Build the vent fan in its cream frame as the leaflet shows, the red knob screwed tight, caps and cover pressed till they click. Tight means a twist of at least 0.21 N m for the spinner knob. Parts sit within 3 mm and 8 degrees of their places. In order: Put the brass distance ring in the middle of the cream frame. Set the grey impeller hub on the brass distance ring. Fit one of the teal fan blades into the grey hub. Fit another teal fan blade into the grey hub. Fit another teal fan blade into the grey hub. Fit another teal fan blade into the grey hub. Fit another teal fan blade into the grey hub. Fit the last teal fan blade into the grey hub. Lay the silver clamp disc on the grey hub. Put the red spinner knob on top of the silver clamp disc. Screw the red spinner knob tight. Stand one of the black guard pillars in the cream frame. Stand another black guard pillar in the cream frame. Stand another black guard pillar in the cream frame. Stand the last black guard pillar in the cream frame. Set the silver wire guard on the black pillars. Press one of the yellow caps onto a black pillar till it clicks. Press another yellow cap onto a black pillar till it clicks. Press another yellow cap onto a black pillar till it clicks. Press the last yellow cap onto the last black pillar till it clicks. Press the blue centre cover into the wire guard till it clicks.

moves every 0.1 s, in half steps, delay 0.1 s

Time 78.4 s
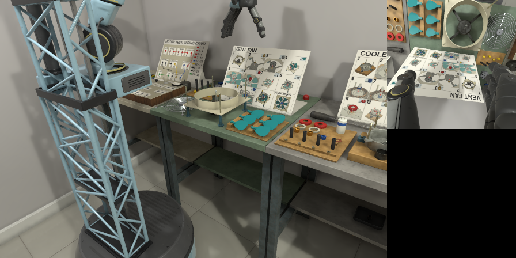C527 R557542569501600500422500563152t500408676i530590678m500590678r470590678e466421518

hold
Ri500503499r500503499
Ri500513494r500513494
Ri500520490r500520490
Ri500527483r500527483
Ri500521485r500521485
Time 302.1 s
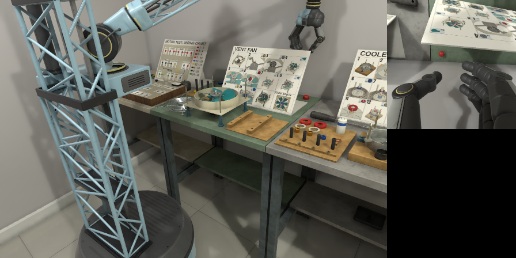C527 R633567574498599514424490564040t500467676i530531678m500531678r470531678e525483529

R552586481503484490500
R542586482503486490500
R533580486503488490500
R523578492502490492500
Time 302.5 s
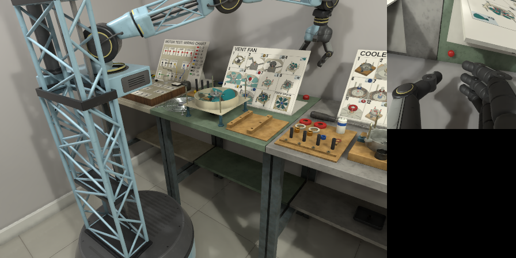C527 R643584570501599516417492556040t500467676i530531678m500531678r470531678e531501529

R515578497499492493500
R512576500498492495500
R508576502498496495500
R503580506497498496500
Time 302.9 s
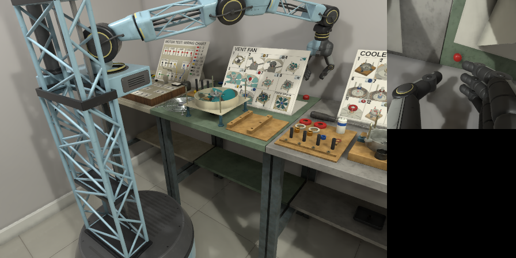C527 R647600569504599516414495550040t500467676i530531678m500531678r470531678e533511529

R495576509495506497500
R485570515490518501500
R475550516486528504500
R465530517485532506500
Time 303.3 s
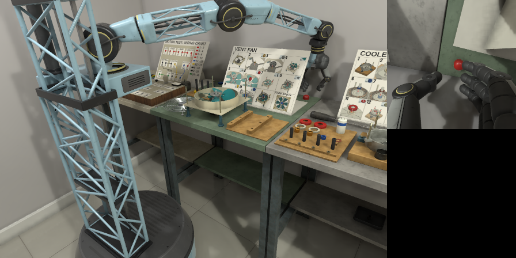C527 R645615571505599511418498557040t500467676i530531678m500531678r470531678e534518532

R468512512489526503500
R481502505495514502500
hold
hold
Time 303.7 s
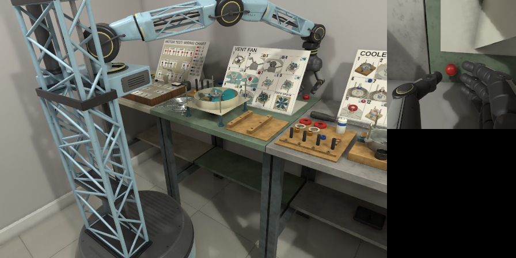C527 R640618573504600504427500569040t500467676i530531678m500531678r470531678e532514537

R500512500500490500500
R500524500500480500500
R502530501500478500500
R502526501500482500500
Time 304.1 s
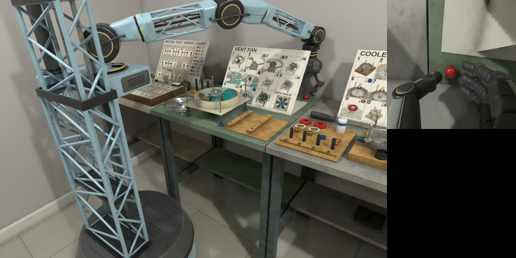C527 R640621573503600504422500562040t500467676i530531678m500531678r470531678e533516537

R500520500
R500518500
R503510499
hold
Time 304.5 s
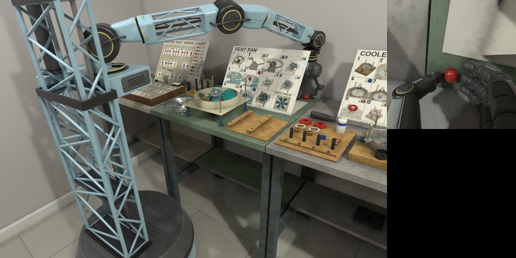C527 R640625573503600504418500557040t500467676i530531678m500531678r470531678e533521537

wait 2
Rt500503500i500497500m500497500r500498500
Rt500504500i500494500m500495500r500494500
Rt500504500i500496500r500491500
Rt500504500i500496500m500495500r500496500
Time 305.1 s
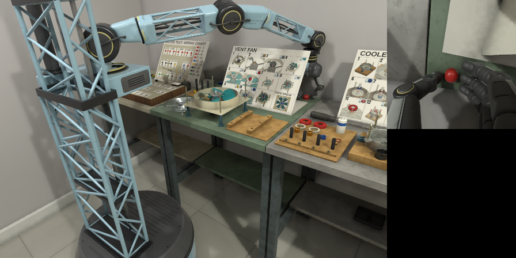C527 R640625573503600504418500558036t500469676i530529678m500528678r470529678e533522537

Rt500504500i500496500m500495500r500496500
Rt500504500
Rt500499500i500496500m500501500
Rt500504499i500499500m500497499
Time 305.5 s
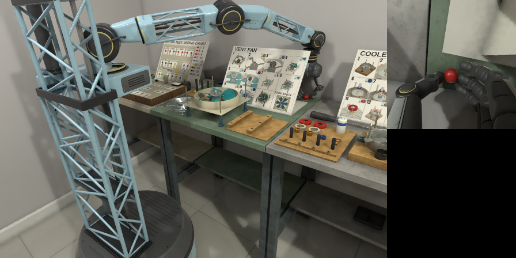C527 R640625573503600504418500558028t500473676i530525678m500524678r470523678e533522537

Rt500513496i500496499m500492498r500495499
Rt500522492i500492498m500487496r500490497
Rt500523491i500490497m500485495r500490496
Rt500519493i500492498m500482495r500492498
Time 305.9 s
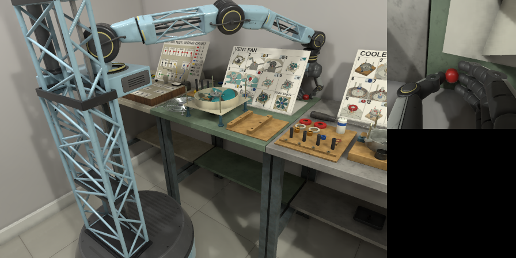C527 R641626573503600504418500558025t500477675i530520677m500526678r470518677e533521537

Rt500513495i500497499m500483495r500497499
Rt500508498i500501501m500483496r500501501
Rt500504499i500503501m500485496r500504502
R497496501t500501500i500505502m500487497r500506502
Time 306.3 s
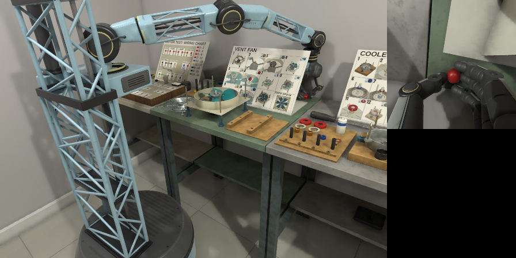C527 R641625573503600504418500558025t500480674i530514675m500529679r470511674e533521537

R497486501t500501500i500505502m500489498r500505502
R499480502t500501500i500505502r500504502
Rt500501500m500491498r500503501
hold
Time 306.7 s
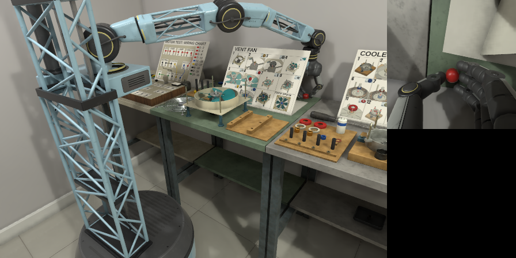C527 R640623573503600504418500558026t500476676i530519677m500526679r470517677e533519537

R500500500t500502499i500502500m500493498r500502500
Rt500502499m500494498
hold
R503496499500498500500t500505499i500499500m500493498
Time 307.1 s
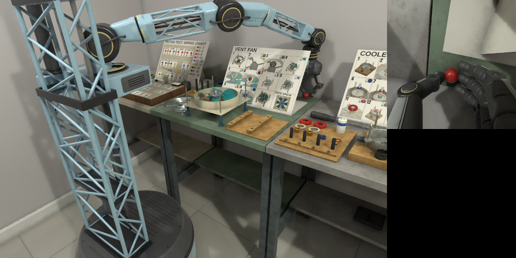C527 R640623573503600504418500558027t500474676i530522678m500524679r470520677e533519537

R513478493505490498500t500508497i500498499m500492497r500498499
R523458488508482498500t500509497i500497499m500491497
R526436482511476497500r500498499
R518430487511476497500m500490497r500498500
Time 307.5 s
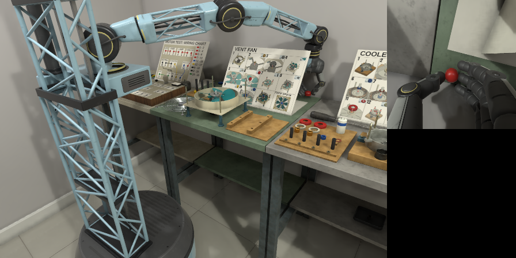C527 R643618572504600507415499552026t500475676i530520677m500524679r470519677e533519535

R511422492507482499500t500508498i500499500
R503420499503490502500
R497420505502494501500
R492420507501498503500t500507498m500491498
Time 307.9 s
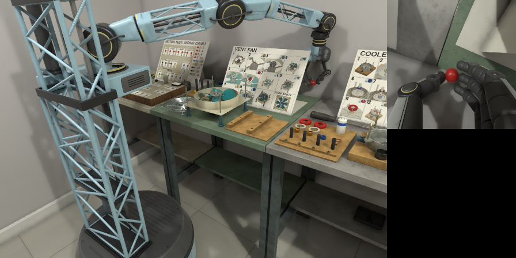C527 R645603570503599513409498540025t500475676i530519677m500525679r470517677e533514531

R487420507t500505498i500501500m500492498r500501500
R484422512498500503500t500504499
R482422513498500503500i500502501m500492498r500502501
R476420514498500503500t500503499
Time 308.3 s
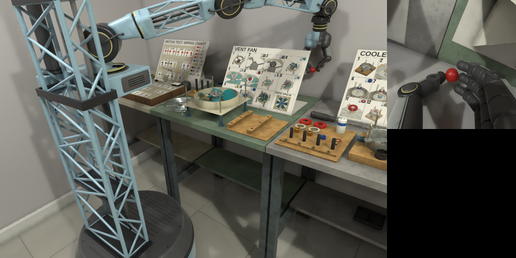C527 R643587572502599513408497540026t500475676i530519677m500525679r470517677e531505532

R471422516
R463420516500498504500m500493498
R455422514
R448428510r500501500
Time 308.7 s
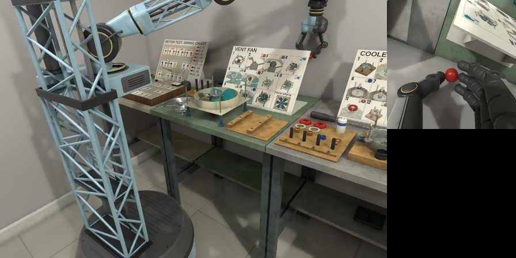C527 R637571575500599512408495539026t500474676i530521678m500524679r470519678e528492532

R442436504499498502500
R437444497499496502500
R432458490497494501500
R426470484498494499500
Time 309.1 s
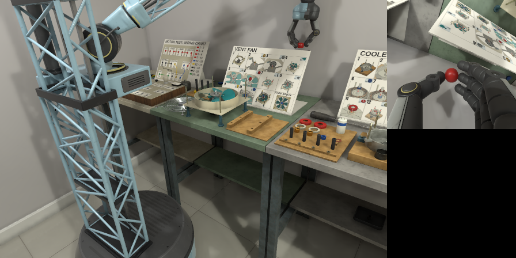C527 R626558577499599512408495538026t500474676i530521678m500524679r470519678e520473528

R421482481498492499500
R420494478500492500500m500492498
R420508478500492500500r500499500
R422514475498492499500
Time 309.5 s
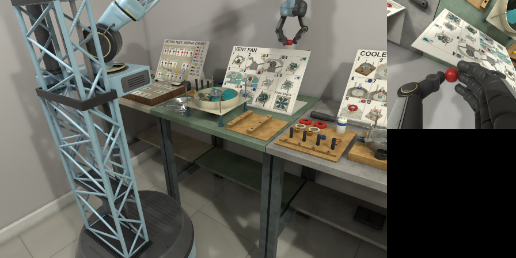C527 R611554573500599510406497533026t500474676i530521678m500524679r470519678e508455522

R421520477498490499500t500505499m500493498
R420524476498490499500
R409532474499490497500
R397538472499488497500t500504499m500494498r500501500
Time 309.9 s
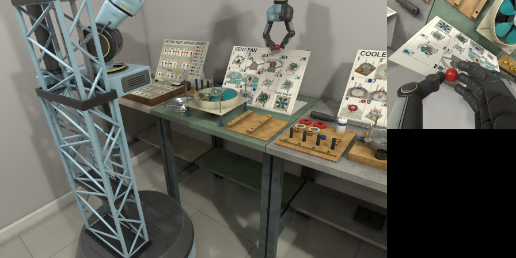C527 R595558568501600510404499527026t500474676i530521678m500524679r470519678e498443516

R386544470498486499500i500501500
R384546469497486501500t500503499
R383546471497486501500m500495498
R383546471497486501500
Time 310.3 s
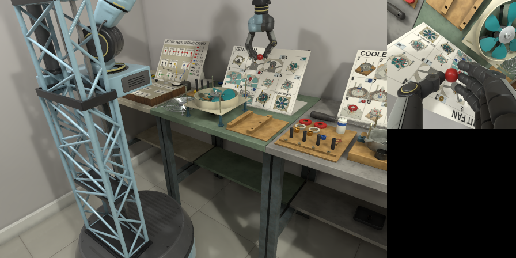C527 R573567563503600509402501518026t500474676i530521678m500524679r470519678e486433512

R383548471497486501500t500504499m500494499
R386548470497488501500t500506498i500499499m500493498r500499499
R386548470496488503500
R386548470498486503500
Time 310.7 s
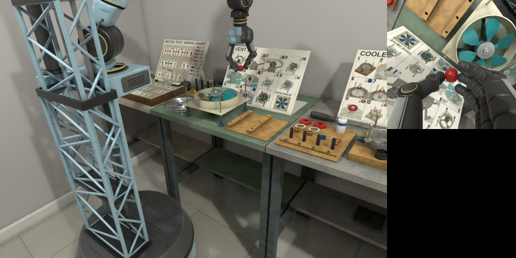C527 R549577557503600507400502509026t500474676i530521678m500524679r470519677e476426511

R389550472498486503500t500507498i500499500m500492498r500499500
R399550476498488503500t500508498m500491498
R428548485498492503500i500498500r500499500
R461546492i500499500
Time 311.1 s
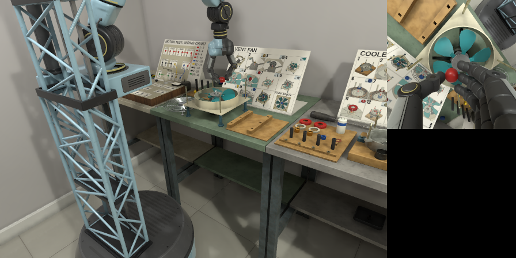C527 R526588551501600506400501500026t500475676i530520677m500524679r470518677e471423511

R487530495t500505498m500492497
Rt500504499i500501501m500492498r500501501
Rt500503499i500502501m500493498
Rt500502499
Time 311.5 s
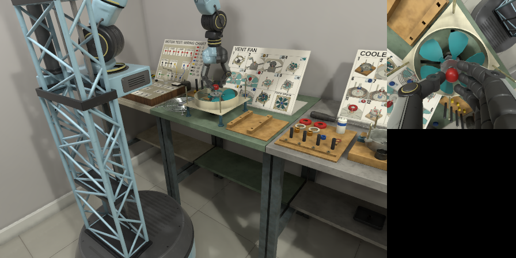C527 R521594550500600505400500498026t500475676i530520677m500525679r470518677e474425512

Ri500502500m500494498r500501500
R502502501499498497500t500502499r500501500
R503504502497498496500t500503499
R502506501497500496500t500506498i500499499m500493498r500499499
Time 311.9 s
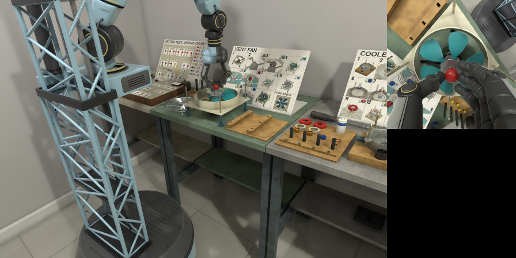C527 R522594550500600505400500498026t500474676i530522678m500524679r470519678e474425512

R500508500t500508498i500497499m500492498r500498499
R498508499t500509497r500498499
R500508500m500491498r500498500
R502508501
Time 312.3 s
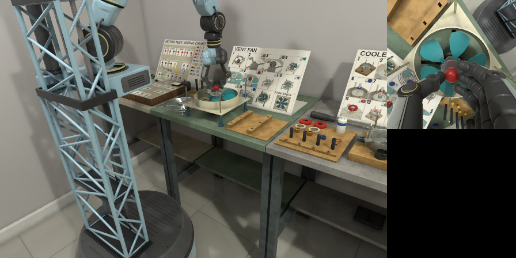C527 R522596550502600504400502498025t500475676i530520677m500524679r470518677e475425514

R500508500t500507498m500491497
R500506500t500505498m500492497r500501500
Rt500505499i500501500m500492498
Rt500504499
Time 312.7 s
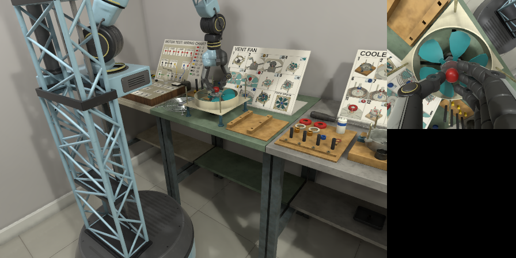C527 R522597550502600504400502498025t500476676i530519677m500525679r470517677e476426515

Rm500491497
R500500500500502500500
R500500500500512500500
R500500500500524500500
R500500500500544500500t500505498m500490497
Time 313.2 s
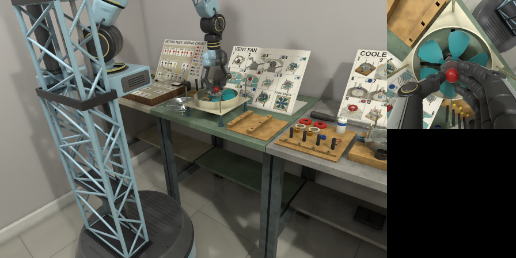C527 R522597550502600504400502503026t500476676i530520677m500525679r470518677e476426515

R501500498500562500500i500499500
R500500500500584500500
R498500499498600499500t500506498r500499500
R498500499497608501500
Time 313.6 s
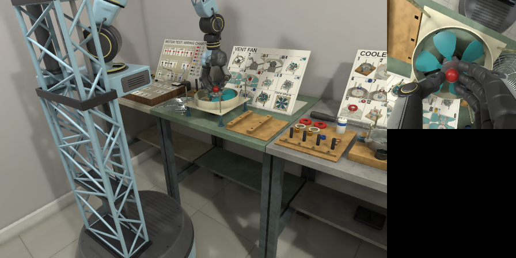C527 R522597550504600503413502550025t500476675i530520677m500525679r470518677e474425521

R498500499497610501500t500507498m500489497
R499500497498610499500
R498500499498610499500e477502561
R498500499498610499500t500506499m500491498
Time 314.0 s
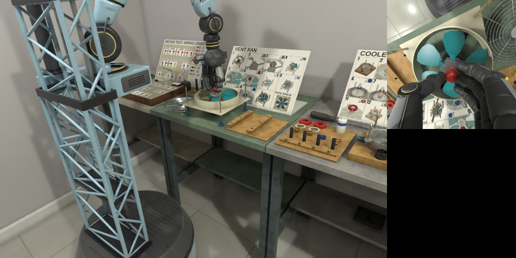C527 R522597550505600499474502596025t500476675i530519677m500525679r470517677e470425533

R500500500498608499500t500505499
R500500500498608499500t500504499r500501500
R500500500500610500500t500503499i500501500
R500500500500610500500t500502500m500492498
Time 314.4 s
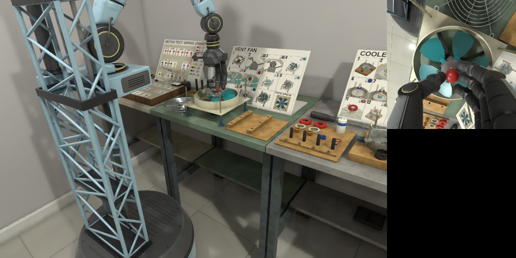C527 R522597550503600496549502587025t500476676i530519677m500525679r470517677e466426544

R498500499498610499500i500502501r500502501e487512557
R498502499498610499500
R499502502498608499500t500502499m500493498
R500502500500608500500i500501500
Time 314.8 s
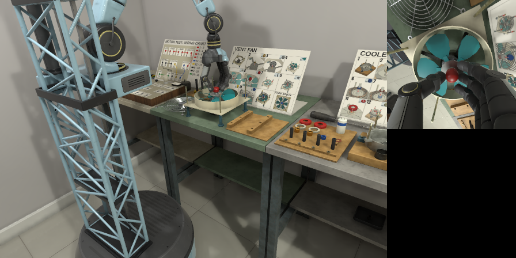C527 R521597550500600496596501527026t500475676i530521678m500525679r470519678e464428554

R499502502498610499500t500501499m500494498r500501500
R497502501498610499500e487520552
R497502501500606500500t500503499m500493498
R499502502500588500500t500505499i500499500m500491498r500499500
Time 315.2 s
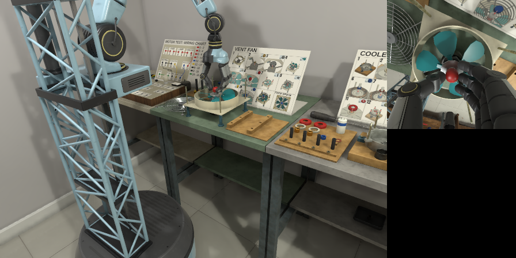C527 R521597550497600497587501451026t500475676i530522678m500525679r470520678e462431564

R497502501499566502500t500506498i500498499m500490497r500497499
R497502501500536500500t500507498i500497499m500490497
R497502501500514500500t500505498m500491497
Rt500504499i500499500m500491498
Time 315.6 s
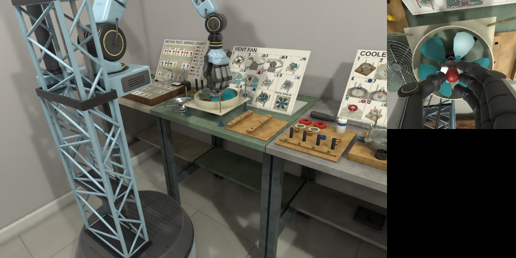C527 R521597551496600499561502421025t500476675i530520677m500525679r470517677e460433569

Rr500501500
Rt500503499m500493498
R500506500502498497500t500501500m500497499r500501500
R500512500502498492500t500499500m500500499
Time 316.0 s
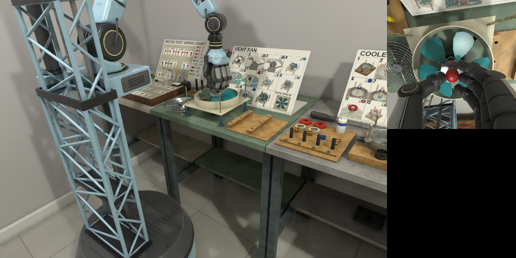C527 R521597551496600499560502420026t500476675i530519677m500526679r470518677e460433570

R498510499502498492500i500501500m500501500
R500506500500494496500t500499500i500502500r500501500
R501500498501486498500t500499500m500501500
R500500500500476500500t500497500i500504500m500503500r500503500
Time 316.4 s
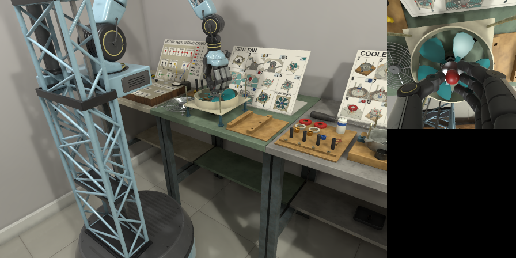C527 R521599551500600500562500422029t500474676i530520677m500527679r470519677e461432568

R501500498500454500500t500492500i500507501m500506500r500509501
R500500500500432500500t500491500i500508501m500504500r500511501
R501500498502410501500t500495500i500507500m500501499
R501500498502396501500i500504500r500505500e516488456
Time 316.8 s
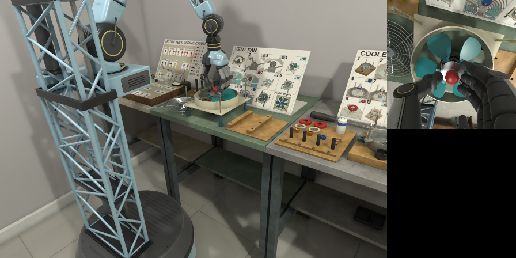C527 R521599551500600500586500450041t500467676i530528678m500532679r470528678e462431563

R503498499502390501500
R500498500500390500500
R501498498500390500500
R501500498502390501500
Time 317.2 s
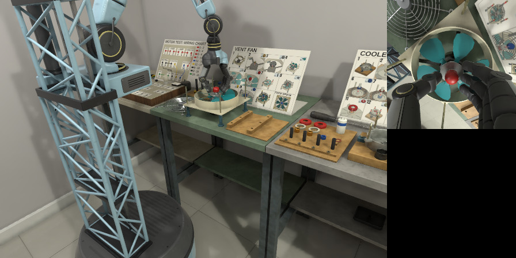C527 R522599550500600500597500525041t500467676i530530678m500531678r470531678e465428554

R500500500502390501500
R500500500502390501500
R500498500502390501500
R500498500502390501500
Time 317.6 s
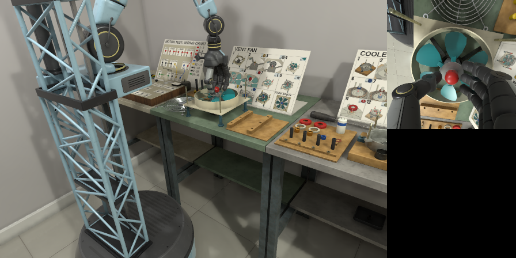C527 R521599550500600500550500587041t500467676i530530678m500531678r470531678e469427544

R500500500502390501500
R500500500500390500500
R500500500500390500500
R500500500502390501500e514500462
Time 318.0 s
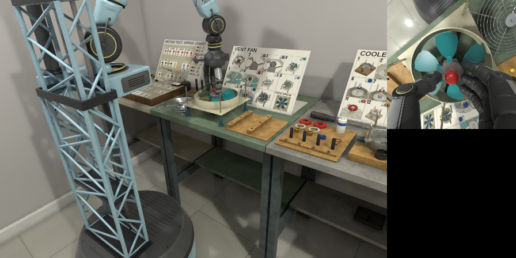C527 R522599550500600499474501596041t500467676i530530678m500531678r470531678e472426535

R500500500502390501500
R500500500502394501500
R500500500502410501500
R500500500502434501500
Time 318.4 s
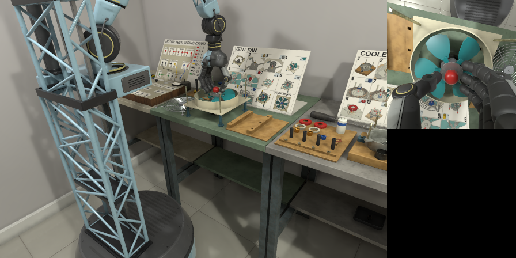C527 R521599550500600500414500551041t500467676i530530678m500531678r470531678e474426527

R500500500500464500500
hold
R500500500501498498500
hold
